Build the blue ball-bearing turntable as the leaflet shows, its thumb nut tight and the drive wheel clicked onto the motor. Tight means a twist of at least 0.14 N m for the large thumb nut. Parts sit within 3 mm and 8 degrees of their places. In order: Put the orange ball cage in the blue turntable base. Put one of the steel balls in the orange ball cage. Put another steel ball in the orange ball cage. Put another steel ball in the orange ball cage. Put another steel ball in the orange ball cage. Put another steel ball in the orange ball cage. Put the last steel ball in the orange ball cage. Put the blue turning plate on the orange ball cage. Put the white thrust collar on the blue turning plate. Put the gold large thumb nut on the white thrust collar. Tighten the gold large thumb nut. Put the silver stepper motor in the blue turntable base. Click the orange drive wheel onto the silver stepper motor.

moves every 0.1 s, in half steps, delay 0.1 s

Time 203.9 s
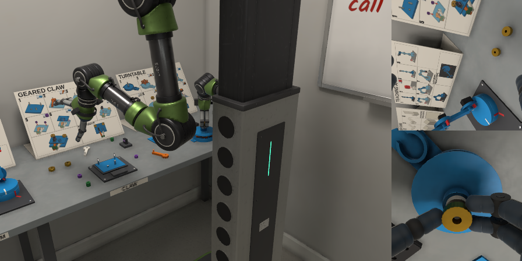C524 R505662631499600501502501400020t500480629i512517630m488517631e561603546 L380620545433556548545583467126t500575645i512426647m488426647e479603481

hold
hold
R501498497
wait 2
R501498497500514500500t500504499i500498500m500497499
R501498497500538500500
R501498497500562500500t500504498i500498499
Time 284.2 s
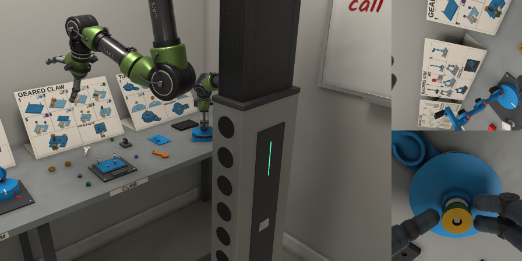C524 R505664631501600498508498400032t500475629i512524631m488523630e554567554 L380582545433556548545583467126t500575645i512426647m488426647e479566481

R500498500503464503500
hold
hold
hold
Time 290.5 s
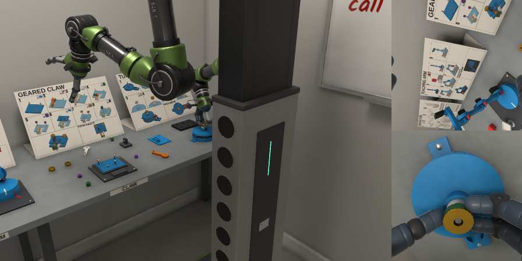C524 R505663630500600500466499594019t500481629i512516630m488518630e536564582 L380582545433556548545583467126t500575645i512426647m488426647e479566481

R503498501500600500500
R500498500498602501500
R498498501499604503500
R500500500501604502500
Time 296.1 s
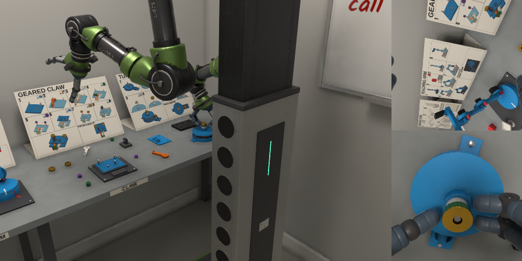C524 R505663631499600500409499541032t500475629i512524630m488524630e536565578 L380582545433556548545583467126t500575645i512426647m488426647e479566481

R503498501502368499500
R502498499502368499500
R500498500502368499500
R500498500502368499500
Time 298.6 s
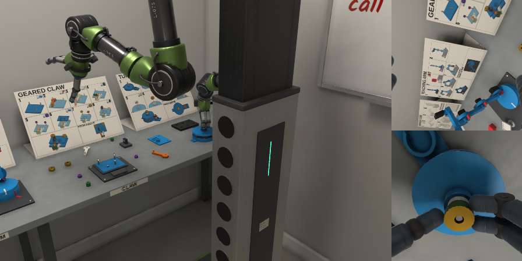C524 R505663631500600500516500401023t500480629i512519630m488520630e555567553 L380582545433556548545583467126t500575645i512426647m488426647e479566481

Rt500501500i500499500m500500501
Rt500506496i500495497m500496498
Rt500512492i500489495m500491496
Ri500490495m500491495
Rt500512493i500490496m500491496
hold
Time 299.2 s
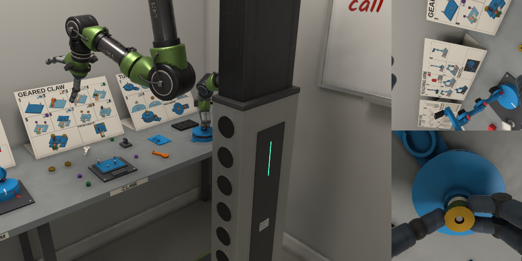C524 R505663632500600500517500401018t500483628i512517630m488518630e555567553 L380582545433556548545583467126t500575645i512426647m488426647e479566481

hold
hold
hold
R502496499
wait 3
R502496499500502500500
R502496499500504500500
R502496499500508500500
R502496499500510500500
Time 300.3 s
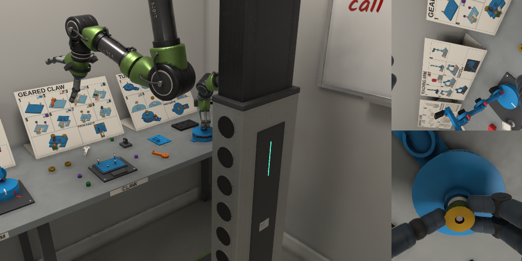C524 R505663632500600500515500401018t500483628i512517630m488518630e555567553 L380582545433556548545583467126t500575645i512426647m488426647e479566481

R502498499500512500500t500513493i500489495m500490495
R502498499500514500500t500514491i500488494m500488494
R502496499500514500500t500516490i500487493m500487493
R502496499500514500500
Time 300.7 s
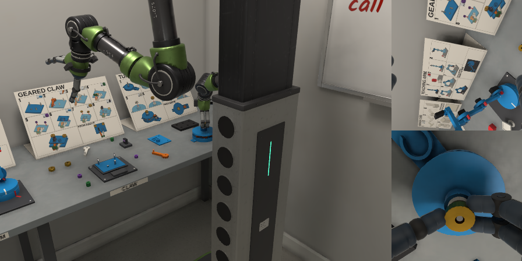C524 R505663632500600500508500400018t500483628i512517630m488518630e554567554 L380582545433556548545583467126t500575645i512426647m488426647e479566481

R502496499500512500500
R502496499500510500500
R502496499500508500500
hold
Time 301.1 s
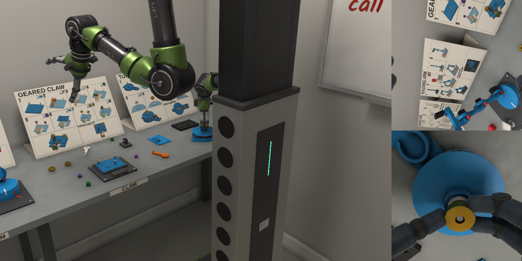C524 R505663632500600500502500400017t500483628i512517630m488518630e554567555 L380582545433556548545583467126t500575645i512426647m488426647e479566481

R502496499503506501500
R502496499503506501500
R504496499501506502500
R504496499500506500500
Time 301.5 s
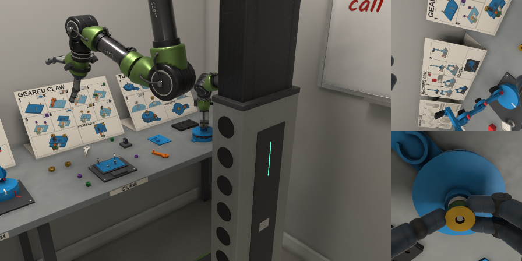C524 R505663632500600500500500400018t500483628i512517630m488518630e554567555 L380582545433556548545583467126t500575645i512426647m488426647e479566481

R504496499500506500500
R504496499500506500500
R504496499500506500500
R504496499500506500500
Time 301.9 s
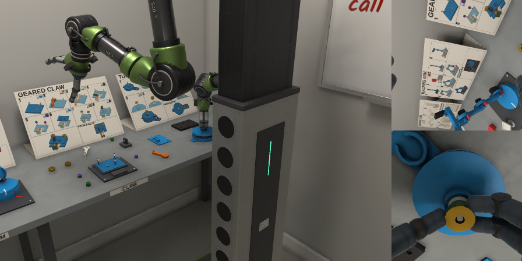C524 R505663632500600500497500400018t500483628i512517630m488518630e554567555 L380582545433556548545583467126t500575645i512426647m488426647e479566481

R504496499500506500500
R504496499500506500500
R504496499500506500500
R504496499500506500500
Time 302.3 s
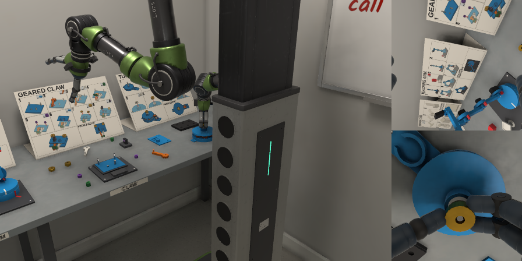C524 R505663632500600500494500400018t500483628i512517630m488518630e554567555 L380582545433556548545583467126t500575645i512426647m488426647e479566481

R504496499500508500500
R503496497500508500500t500515491
R501496497500510500500
R501496497500512500500
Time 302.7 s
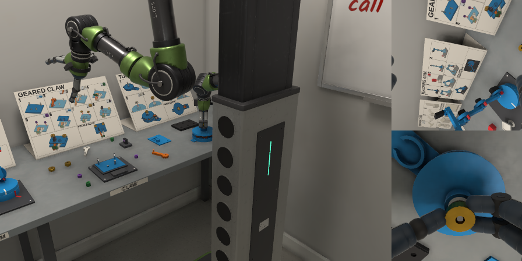C524 R505663632500600500491500400018t500483628i512517630m488518630e554567555 L380582545433556548545583467126t500575645i512426647m488426647e479566481

R501496497500514500500
R501496497501514502500
R501496497501514502500
R500496500500516500500
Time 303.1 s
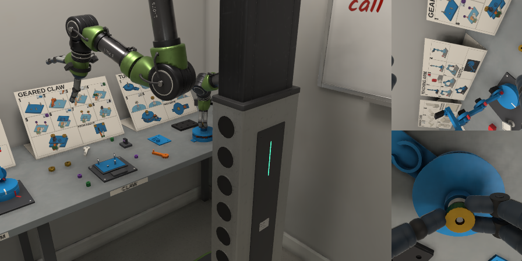C524 R506663632500600500484500401017t500483628i512516630m488519630e553567556 L380582545433556548545583467126t500575645i512426647m488426647e479566481

R500496500500516500500
R498496501500516500500
R498496501500514500500
R498496501500514500500
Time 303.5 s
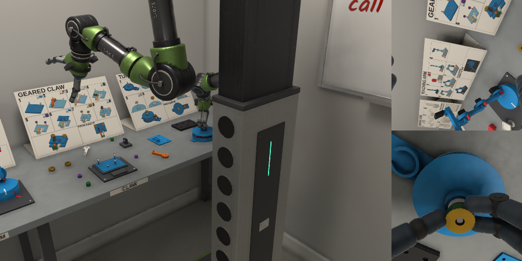C524 R506663631500600500475500403017t500483628i512515630m488519630e553567557 L380582545433556548545583467126t500575645i512426647m488426647e479566481

R497496499502510499500m500485492
R497496499502508499500
R497496499500506500500
R497496499500506500500
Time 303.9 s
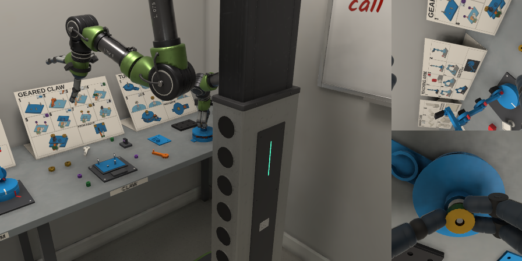C524 R506663631500600500470500405016t500483628i512515629m488519630e552568557 L380582545432556548545583467126t500575645i512426647m488426647e479566481

R497496499500506500500
hold
R497496499500504500500
R497496499500504500500
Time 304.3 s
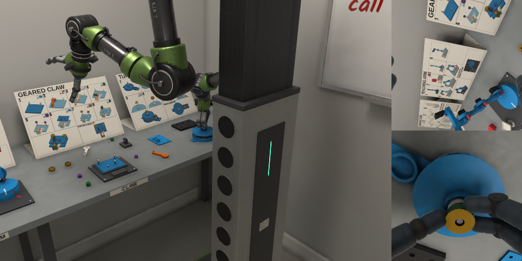C524 R506663631500600500468500405016t500483628i512514629m488519630e552568558 L380582545432556548545583467126t500575645i512426647m488426647e479566481

hold
R499498498500500500500i500491495
hold
hold
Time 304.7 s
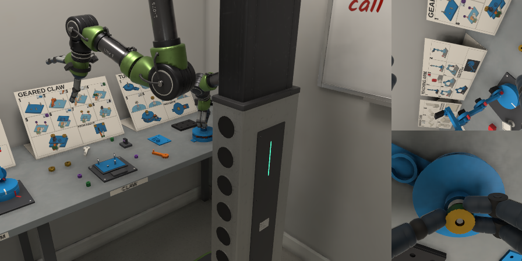C524 R506663631500600500467500405016t500483628i512514629m488519630e552568558 L380582545432556548545583467126t500575645i512426647m488426647e479566481

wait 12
Rt500511494i500493497m500488494
Rt500504498i500498499m500495498
Rt500499500i500501500m500501500
Rt500498500i500502500m500502500
Rt500497500i500503500m500503500
Rt500497500i500504500m500503500
Rt500493500i500509500m500506500
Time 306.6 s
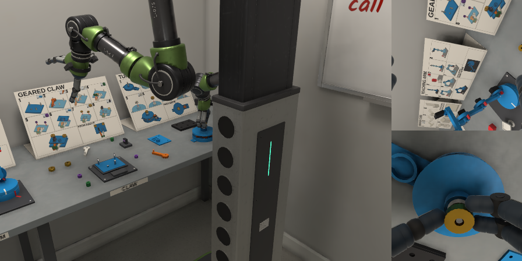C524 R506663631500600500467500405022t500480629i512517630m488522630e552568558 L380582545432556548545583467126t500575645i512426647m488426647e479566481

R502500499t500495500i500509500m500503500
Ri500506500m500501500
Ri500501500
hold
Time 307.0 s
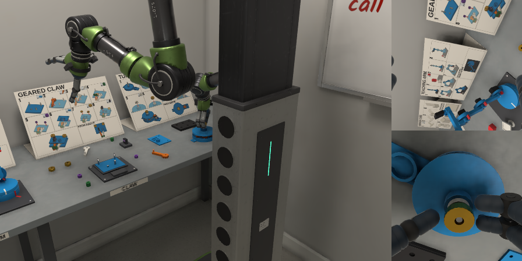C524 R506663631500600500467500406034t500474629i512526630m488525630e552568558 L380582545433556548545583467126t500575645i512426647m488426647e479566481

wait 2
R501494497500506500500t500495500i500505500m500504500
R499488498500512500500t500493500i500506500m500506500
R499482498500522500500
R499476498500530500500
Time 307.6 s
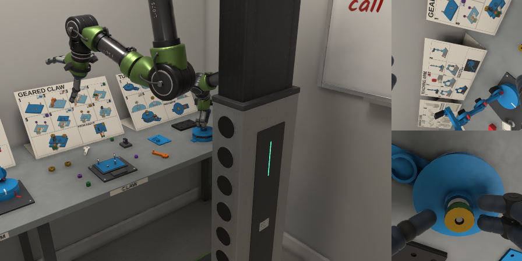C524 R506662631500600500465500406041t500470629i512529630m488528630e552568558 L380582545433556548545583467126t500575645i512426647m488426647e479566481

R501470497500538500500
R503466497500544500500
R504464500500548500500
R504466505500550500500
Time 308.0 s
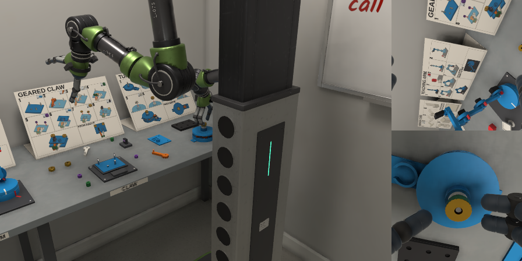C524 R506658631500600500447500415047t500467629i512531630m488531630e551568559 L380582545433556548545583467126t500575645i512426647m488426647e479566481

R504470511500550500500
R504474518500550500500
R507480523500550500500
R508484527499550498500
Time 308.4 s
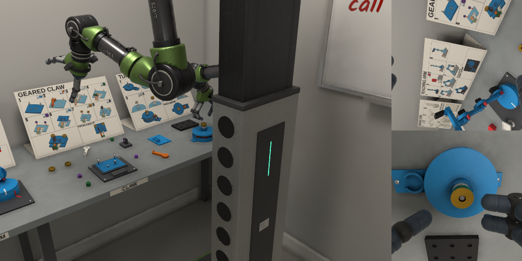C524 R506653633499600500424500435047t500467629i512531630m488531630e548568561 L380582545433556548545583467126t500575645i512426647m488426647e479566481

R509488531499550498500
R509490531500550500500
R509492531500550500500
R507492530500550500500
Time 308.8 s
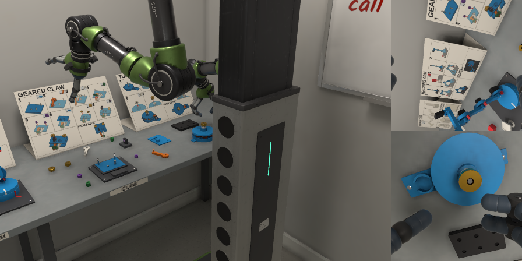C524 R508651638500600500409500459047t500467629i512531630m488531630e544567567 L380582545433556548545583467126t500575645i512426647m488426647e479566481

R507494530500550500500
R507494531500550500500
R509494531500550500500
R509492531498550501500
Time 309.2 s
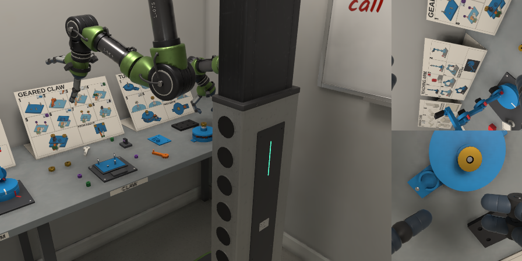C524 R509650643500600501401500488047t500467629i512531630m488531630e539566574 L380582545433556548545583467126t500575645i512426647m488426647e479566481

R509492529498550501500
R507490531500550500500
R507490531500550500500
R508490533500550500500
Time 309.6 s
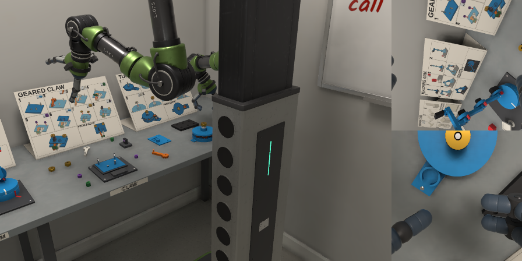C524 R510649648499600500402499517047t500467629i512531630m488531630e536564582 L380582545433556548545583467126t500575645i512426647m488426647e479566481

R509492531500550500500
R507492531500550500500
R509492531500550500500
R507490531500550500500
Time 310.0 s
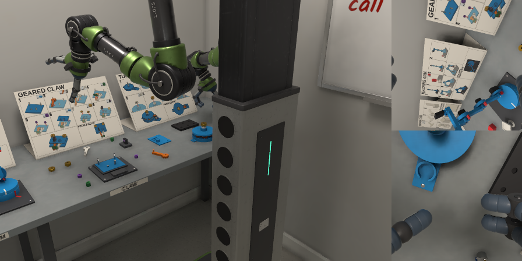C524 R511648654500600501411499545047t500467629i512531630m488531630e533561590 L380582545433556548545583467126t500575645i512426647m488426647e479566481

R509490531500552500500
R509490531500550500500
R511490530498550501500
R509490531498550501500
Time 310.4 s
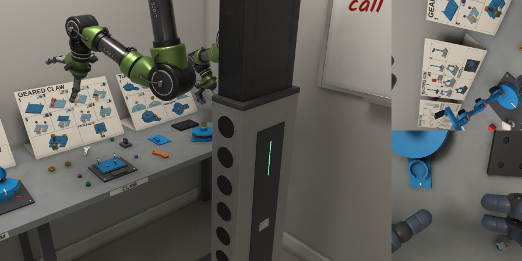C524 R512646659500600501426499567047t500467629i512531630m488531630e532558598 L380582545433556548545583467126t500575645i512426647m488426647e479566481

R507490531500550500500
R507490531500550500500
R509492531500550500500
R511490530500550500500
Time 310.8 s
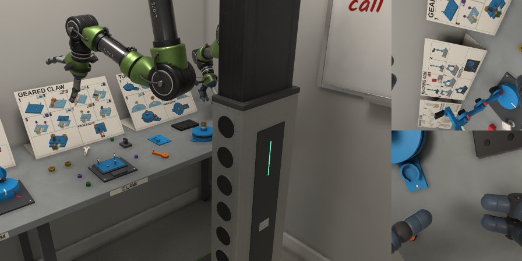C524 R513645665500600500452500588047t500467629i512531630m488531630e532554606 L380582545433556548545583467126t500575645i512426647m488426647e479566481

R509490529501550502500
R508490527501550502500
R508490527501550502500
R509490531500550500500
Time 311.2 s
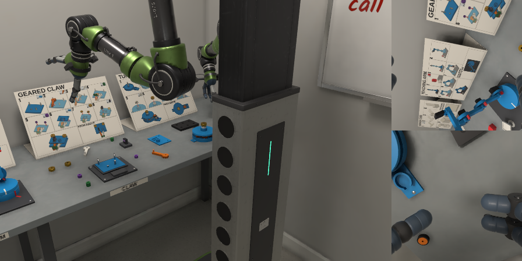C524 R514644670500600500479500598047t500467629i512531630m488531630e533550613 L380582545433556548545583467126t500575645i512426647m488426647e479566481

R507490531500550500500
R507490531500550500500
R507492530500550500500
R509490529500550500500
